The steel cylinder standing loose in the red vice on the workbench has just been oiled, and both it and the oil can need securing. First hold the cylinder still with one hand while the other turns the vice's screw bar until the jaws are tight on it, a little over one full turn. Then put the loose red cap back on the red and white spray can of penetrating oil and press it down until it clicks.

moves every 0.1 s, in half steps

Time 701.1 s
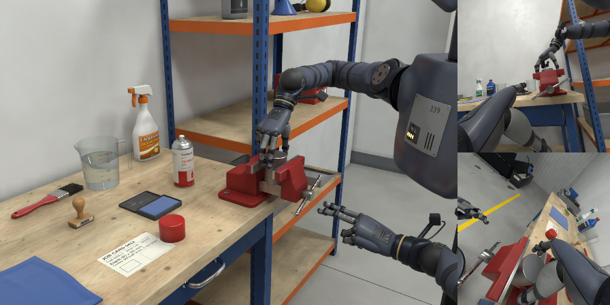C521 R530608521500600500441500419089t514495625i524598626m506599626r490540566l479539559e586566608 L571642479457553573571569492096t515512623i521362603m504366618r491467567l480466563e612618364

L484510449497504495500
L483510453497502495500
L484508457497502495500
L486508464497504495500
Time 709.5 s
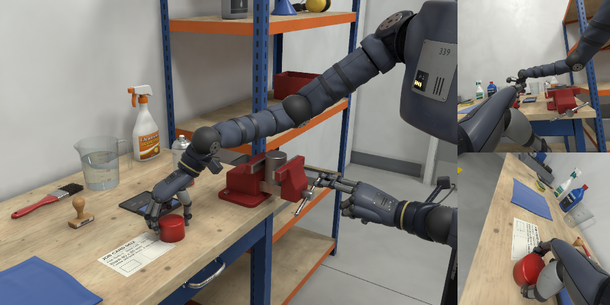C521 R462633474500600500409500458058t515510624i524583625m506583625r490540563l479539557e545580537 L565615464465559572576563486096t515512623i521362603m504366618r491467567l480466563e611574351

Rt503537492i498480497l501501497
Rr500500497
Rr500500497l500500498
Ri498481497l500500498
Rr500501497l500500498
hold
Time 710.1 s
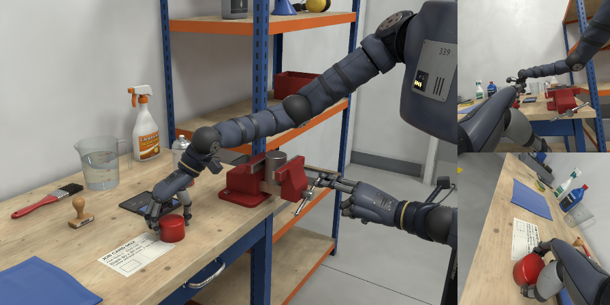C521 R462633474500600500409500458058t515510625i524583625m506582625r490540558l479540553e545580537 L565615464465559572576563486096t515512623i521362603m504366618r491467567l480466563e611574351

R500496500
R500488500r500501499l500501499
R499478502500502500500
R501470504e494488513
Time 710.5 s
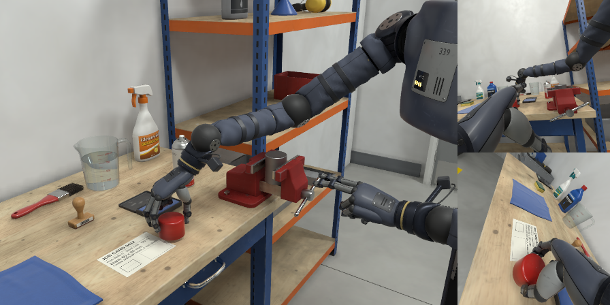C521 R462631474500600500409500459058t515510625i524582625m506582625r490542557l479541552e545579537 L565615464465559572576563486096t515512623i521362603m504366618r491467567l480466563e611574351

R502462507500502500500r499501499l500501499
R501454509500504500500
R500448513
R498444518500504500500
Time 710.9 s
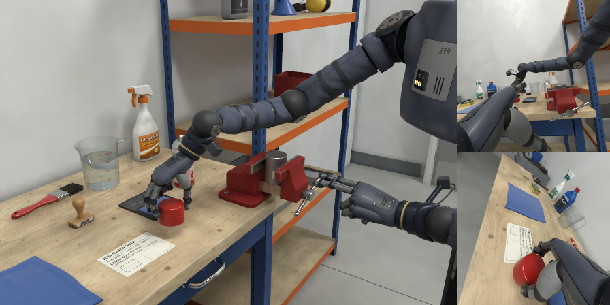C521 R462622476500600500408500461058t515510625i524582625m506582625r490542556l478542551e543576541 L565615464465559572576563486096t515512623i521362603m504366618r491467567l480466563e611574351

R500440525500504500500
R501436532500506500500
R500436540501506498500
R498436547501504498500
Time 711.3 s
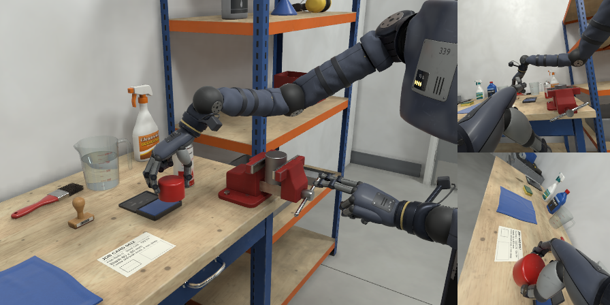C521 R462608483500600500406500465058t515510625i524582625m506582625r489542556l478542551e542573547 L565615464465559572576563486096t515512623i521362603m504366618r491467567l480466563e611574351

R497438556500504500500
R499442563500506500500
R501444571501506498500
R500448575501506498500e505472552
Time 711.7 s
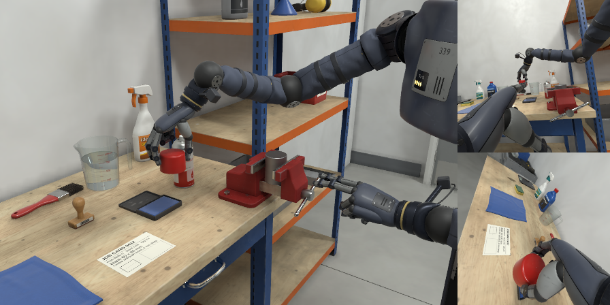C521 R462595496500600500405500468058t515510625i524582625m506582625r489542556l478542551e543569556 L565615464465559572576563486096t515512623i521362603m504366618r491467567l480466563e611574351

R498454579500506500500
R498460581500506500500
R499466584500506500500
R499472584500506500500
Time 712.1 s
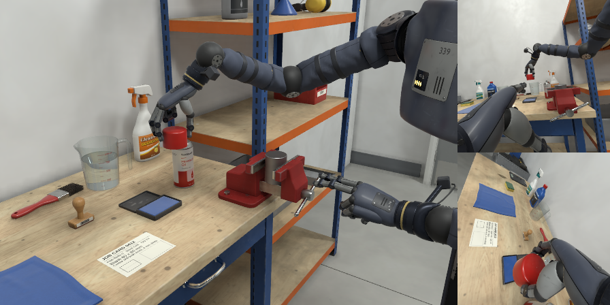C521 R462587513500600500404500473058t515510625i524582625m506582625r489542556l478542551e545564567 L565615464465559572576563486096t515512623i521362603m504366618r491467567l480466563e611574351

R500482582501506498500
R499488577501506498500
R498496573500506500500
R498500568500506500500
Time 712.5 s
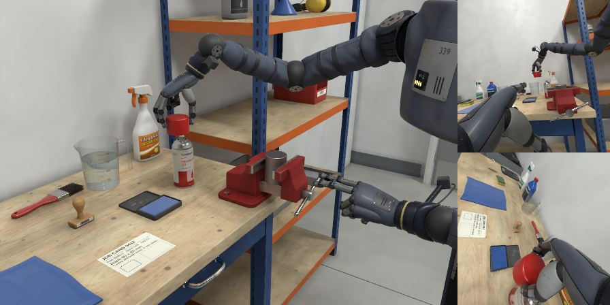C521 R462584528500600500403500476058t515510625i524582625m506582625r489542556l478542551e550561576 L565615464465559572576563486096t515512623i521362603m504366618r491467567l480466563e611574351

R500506561500506500500
R499510556
R500514548500504500500
R500516542500504500500
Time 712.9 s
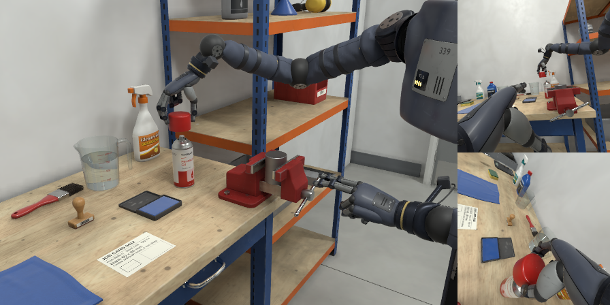C521 R462586543500600500402500480058t515510625i524582625m506582625r489542556l478542551e554561581 L565615464465559572576563486096t515512623i521362603m504366618r491467567l480466563e611574351

R500516534500504500500
R499514529
R500512521502502501500
R500510515502502501500
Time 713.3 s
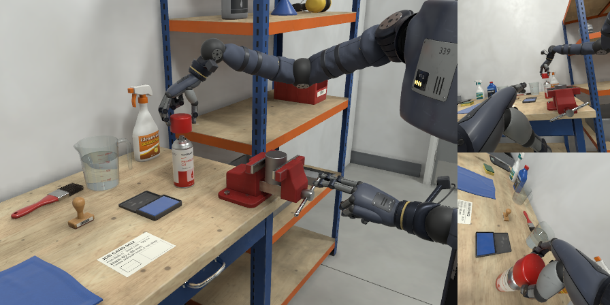C521 R462589549500600500402500482058t515510625i524582625m506582625r489542556l478542551e557561584 L565615464465559572576563486096t515512623i521362603m504366618r491467567l480466563e611574351

R500506508500502500500
hold
hold
hold
R502502501
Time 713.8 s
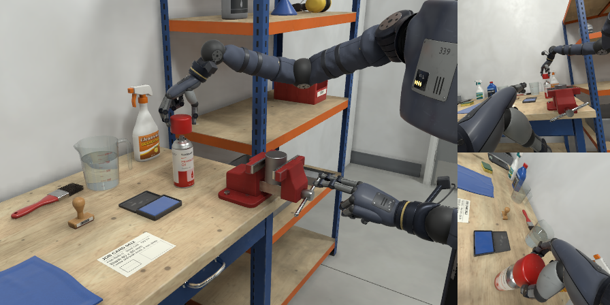C521 R462590550500600500401500483058t515510625i524582625m506582625r489542556l478542551e557561584 L565615464465559572576563486096t515512623i521362603m504366618r491467567l480466563e611574351

R502506501
R502510501
R502512501
R500512500
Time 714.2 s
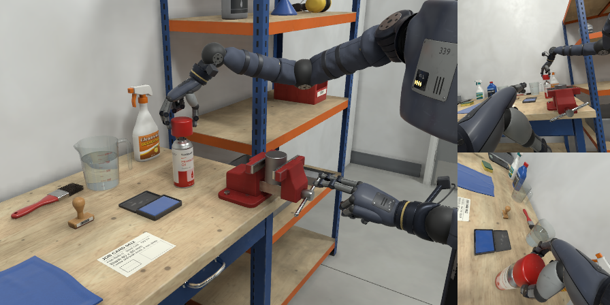C521 R462592550500600500401500483058t515510625i524582625m506582625r489542556l478542551e558562584 L565615464465559572576563486096t515512623i521362603m504366618r491467567l480466563e611574351

R500510500
R500510500
R500512500
R500512500
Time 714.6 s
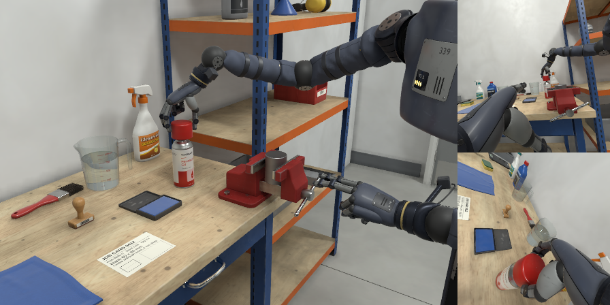C521 R462594550500600500401500483058t515510625i524582625m506582625r489542556l478542551e558563584 L565615464465559572576563486096t515512623i521362603m504366618r491467567l480466563e611574351

R500512500
R500512500
R502512501
R502510501
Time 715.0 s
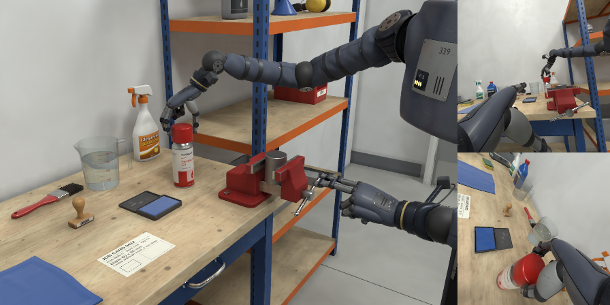C521 R462597550500600500401500483058t515510625i524582625m506582625r489542556l478542551e559564584 L565615464465559572576563486096t515512623i521362603m504366618r491467567l480466563e611574351

R500510500
R500510500
R500510500
R500508500
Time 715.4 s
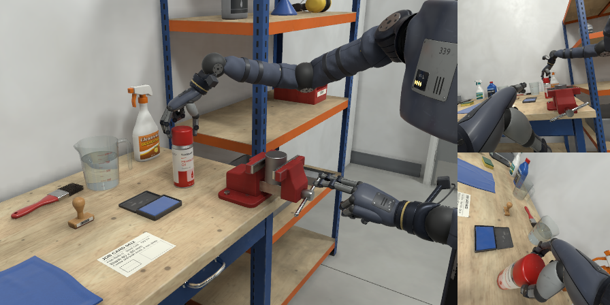C521 R462599550500600500401500483058t515510625i524582625m506582625r489542556l478542551e559564584 L565615464465559572576563486096t515512623i521362603m504366618r491467567l480466563e611574351

R500508500
R500508500
R501508498
R501506498
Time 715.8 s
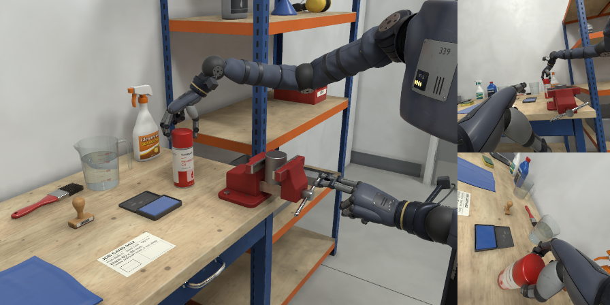C521 R462601550500600500401500483058t515510625i524582625m506582625r489542556l478542551e559565584 L565615464465559572576563486096t515512623i521362603m504366618r491467567l480466563e611574351

R500506500
R500506500
R502510501
R500512500
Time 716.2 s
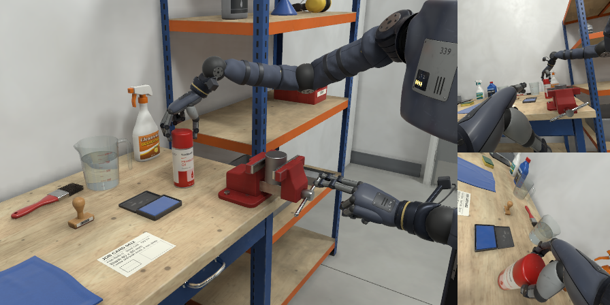C521 R462601550499600500401499483058t515510625i524582625m506582625r489542556l478542551e560565583 L565615463464559572576563486096t515512623i521362603m504366618r491467567l480466563e611574351

R499500502
hold
hold
R500502500
